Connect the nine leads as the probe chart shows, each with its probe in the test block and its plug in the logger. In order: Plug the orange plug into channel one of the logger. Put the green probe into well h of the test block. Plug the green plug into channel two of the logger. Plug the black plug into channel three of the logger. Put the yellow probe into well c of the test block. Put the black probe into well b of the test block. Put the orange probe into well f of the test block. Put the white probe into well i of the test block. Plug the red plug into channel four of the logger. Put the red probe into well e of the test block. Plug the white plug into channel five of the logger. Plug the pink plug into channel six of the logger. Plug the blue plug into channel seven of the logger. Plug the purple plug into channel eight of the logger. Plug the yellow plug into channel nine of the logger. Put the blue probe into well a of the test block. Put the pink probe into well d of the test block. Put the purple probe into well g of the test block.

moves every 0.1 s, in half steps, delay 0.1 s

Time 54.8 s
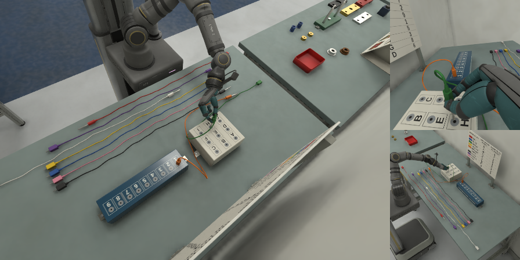C561 R533650351536558427412495452000t512534603i514547605m506537553e500598461

R503496509t504519491i504479490m500501499e502508514
Rt504511495i502486494
Rt504509497i502488495
Rt504510496
hold
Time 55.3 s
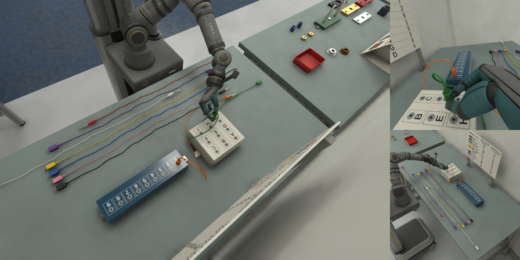C561 R533650352536558427412495452000t511534603i514547605m506538552e500599462

hold
R499498496502500496500
R499498493503500492500e500500500
R496498490505500487500
R496498490505500487500
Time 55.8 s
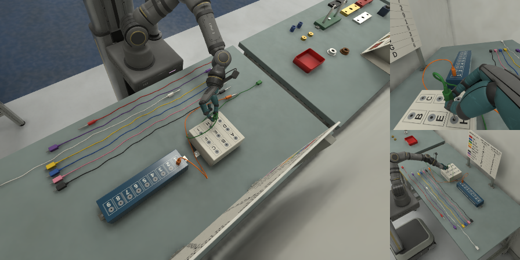C561 R533650351538557427412498453000t512534603i514547605m506538552e500598462

hold
Rt504511496
hold
R499498499
hold
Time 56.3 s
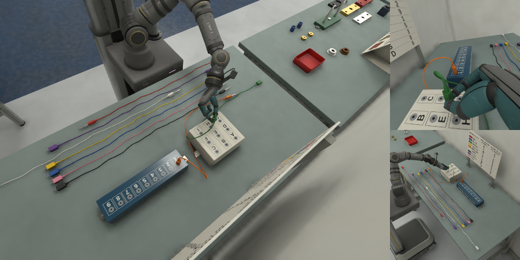C561 R533650351540557428412502453000t513533603i514547605m506538552e500598462

hold
hold
Ri502490496e504508507
R496498498t501509497i501492497
Rt501508497i501493497
